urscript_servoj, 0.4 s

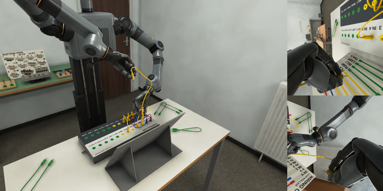R joints 128 64 -125 137 150 7 -100, 460 10 461, 65 32 -69, -44 90 0, 4, tips 16 33 124, 24 53 125, 6 55 126, -14 42 56. L joints 20 58 -62 98 -58 21 33, 466 77 208, 67 -30 -68, 43 90 3, 5, tips 16 -33 124, 24 -54 125, 6 -55 125, -13 -42 57. Torso joints 901. Base. Camera 1104 -448 763, -68 57 -46, 63 77 2
servoj([2.2295, 1.1221, -2.1876, 2.3933, 2.6246, 0.1137, -1.7450]) # right
rq_move(243) # right
set_thumb([0.016, 0.033, 0.124]) # right
set_index([0.024, 0.053, 0.125]) # right
set_middle([0.006, 0.055, 0.126]) # right
set_ring([-0.014, 0.042, 0.056]) # right
servoj([0.3441, 1.0169, -1.0734, 1.7060, -1.0174, 0.3707, 0.5806]) # left
rq_move(242) # left
set_thumb([0.016, -0.033, 0.124]) # left
set_index([0.024, -0.054, 0.125]) # left
set_middle([0.006, -0.055, 0.125]) # left
set_ring([-0.013, -0.042, 0.057]) # left
set_torso([0.901])
set_base([0.000, 0.000, 0.0000])

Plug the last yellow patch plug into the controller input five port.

servoj([1.9971, 1.0758, -2.1735, 2.3626, 2.4737, 0.1366, -1.7780]) # right
rq_move(255) # right
set_thumb([0.017, 0.046, 0.121]) # right
set_index([0.023, 0.048, 0.123]) # right
set_middle([0.006, 0.049, 0.123]) # right
set_ring([-0.013, 0.042, 0.056]) # right
servoj([0.1335, 1.1530, -0.8893, 1.8039, -0.8861, 0.4591, 0.4065]) # left
rq_move(255) # left
set_thumb([0.017, -0.046, 0.120]) # left
set_index([0.023, -0.048, 0.123]) # left
set_middle([0.006, -0.049, 0.123]) # left
